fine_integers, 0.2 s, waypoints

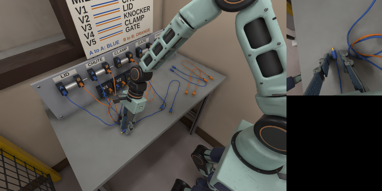R 489 175 826, 5 40 -91, 99 -14 -1, 30. Camera 179 384 1420, 46 -51 -72, -77 -64 -4
48950,17488,82601,-21388,-18503,-4513,3000

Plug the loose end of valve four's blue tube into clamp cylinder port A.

48949,17490,82613,-21391,-18505,-4514,0
